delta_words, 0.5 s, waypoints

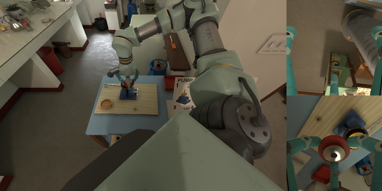R -80 466 440, 0 100 1, -15 -1 99, 53, tips 0 -35 139, 29 17 139, -30 17 139. L -433 238 69, 0 100 0, 75 0 66, 142, tips 0 82 147, 71 -41 147, -71 -41 147. Base. Head -41 53. Camera 666, 0 80 60, 100 0 0

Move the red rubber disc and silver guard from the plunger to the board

R right 26 down 91 near 59 tipaway 0 close 15t500503499i495498498m506497499 L right 0 tipaway 0 B500500500
